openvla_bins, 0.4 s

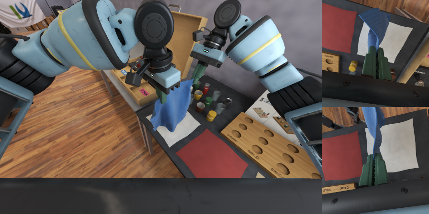R 136 -109 435, -34 81 48, -63 -57 53, 2. L 4 -27 363, 8 63 77, -63 -57 53, 2. Base. Head 0 49. Camera 1380, 0 -66 -75

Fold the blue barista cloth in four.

128 144 144 130 127 127 1 128 145 145 131 127 129 10 128 128 128 128 128
